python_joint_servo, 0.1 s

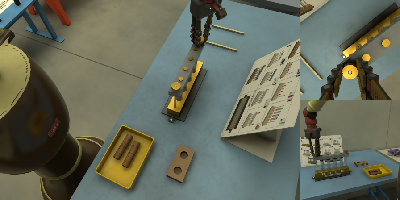R joints -39 46 25 60 0 49 -96, 605 467 1023, 1 0 -100, -71 -71 -1, 28. Torso joints 422. Camera 648 -200 1668, -20 48 -86, 96 28 -7
arm.servo_j([-0.684, 0.806, 0.429, 1.040, -0.004, 0.851, -1.669])
arm.gripper.move(0.028)
torso.move(0.422)

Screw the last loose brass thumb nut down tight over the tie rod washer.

arm.servo_j([-0.686, 0.806, 0.428, 1.042, -0.003, 0.851, -1.454])
arm.gripper.move(0.019)
